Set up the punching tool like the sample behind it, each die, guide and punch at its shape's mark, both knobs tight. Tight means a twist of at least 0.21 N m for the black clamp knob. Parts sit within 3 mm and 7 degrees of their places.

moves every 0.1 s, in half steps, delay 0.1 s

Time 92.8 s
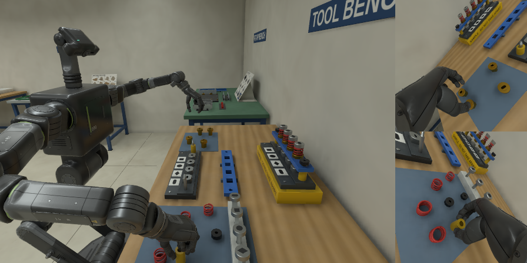C521 R483618352500600500583500555020t515530624i523564625m506565625r490540558l479539553e389559339 L492585569501600500407501537045t515483625i524423626m506423625r490460566l479461559e400552609

R498462500
R498478500t500511497i499495498m500492497r499501499l500501499
Rt501513496i499494498
Ri499495499r500501499l500501499
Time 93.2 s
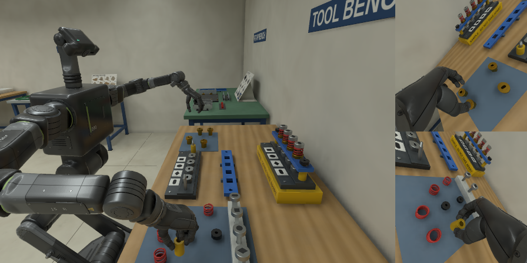C521 R483612352500600500583500555019t515530624i524563624m507565625r490541557l478541551e389558338 L492585569501600500407501537045t515483625i524423626m506423625r490460566l479461559e400552609

Rr500501499
R501496504
R499490524
R501484550
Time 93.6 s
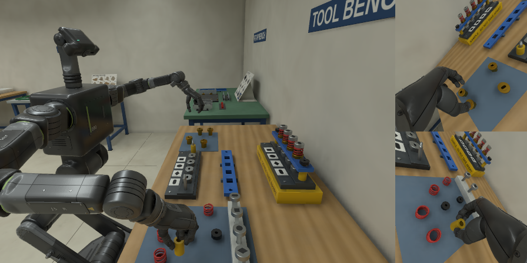C521 R483612353500600500583500555019t515530624i524564625m507565625r490542556l478542551e389558338 L492585569501600500407501537045t515483625i524423626m506423625r490460566l479461559e400552609

R500476579
R499472597
R498468609e512492502
R500466609e523490505
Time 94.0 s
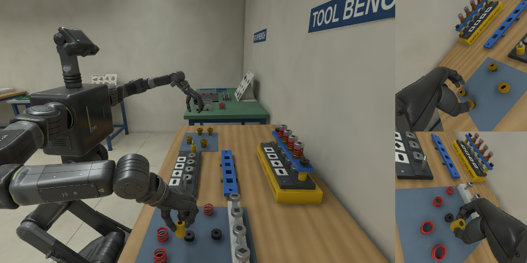C521 R483608369500600500583500555019t515530624i524564625m507565625r490542556l478542551e390557339 L492585569501600500407501537045t515483625i524423626m506423625r490460566l479461559e400552609

R501466611e533488508
R499466611e540494511
R500466609e546498514
R500464607e551496517
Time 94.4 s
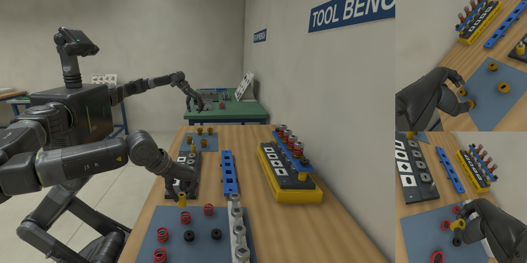C521 R483601391500600500583500555019t515530624i524564625m507565625r490542556l478542551e397555341 L492585569501600500407501537045t515483625i524423626m506423625r490460566l479461559e400552609

R498468605e555494521
R498468607e562492526
R500476603e562494528
R499484595e563494534
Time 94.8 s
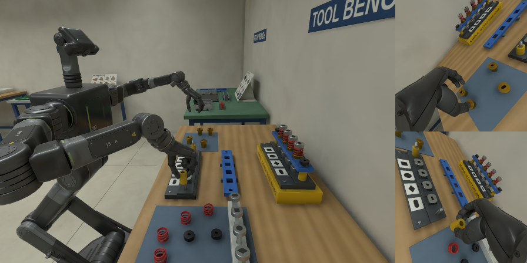C521 R483595412500600500583500555019t515531624i524564625m507565625r490542556l478542551e410554346 L492586569501600500407501537045t515483625i524423626m506423625r490460566l479461559e400552609

R501502564
R499516534
R499518508
hold
